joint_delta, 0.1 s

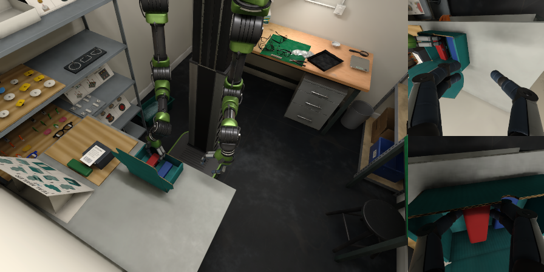R joints -34 3 80 -32 -92 -50, 461 -38 853, 23 16 -96, -2 99 16, 45, tips 0 -31 145, 12 31 146, -12 31 146. L joints 20 -9 117 -6 -89 -110, 442 288 1002, 24 -47 -85, 14 88 -45, 54, tips 0 36 145, 12 -35 146, -12 -35 146. Torso joints 787. Base. Camera 957 467 1979, -55 -24 -80, -47 88 6

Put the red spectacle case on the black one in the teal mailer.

R500500499501500499503t500498500i500502500m500502500 L500500500500500500501t500500500i500500500m500500500 B500500500
